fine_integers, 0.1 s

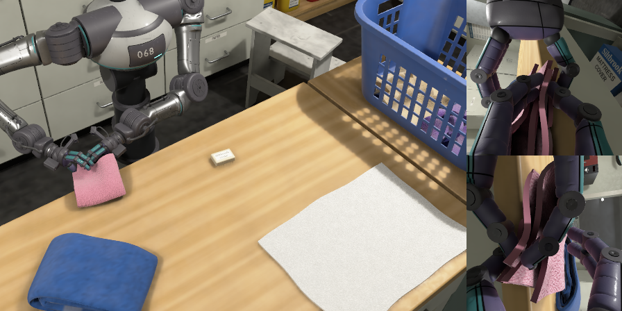R 284 -282 22, 87 45 -19, 21 1 98, 41, tips 0 -27 96, 8 24 97, -8 25 97. L 261 -275 15, 23 -96 -18, -20 14 -97, 2, tips 0 7 97, 8 -6 98, -8 -8 98. Camera 1234 -649 1076, -53 46 -71, 61 79 5
28432,-28184,2249,11384,16902,14772,4064,0,-2735,9601,760,2447,9664,-760,2471,9700,26129,-27514,1526,-4701,23371,-19780,206,0,652,9680,760,-551,9793,-760,-817,9799

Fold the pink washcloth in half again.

27226,-28721,2190,11413,16919,14749,4346,0,-2877,9545,760,2623,9657,-760,2644,9693,26154,-27526,1530,-4701,23375,-19780,0,0,-1181,8635,760,992,8945,-760,1036,8916
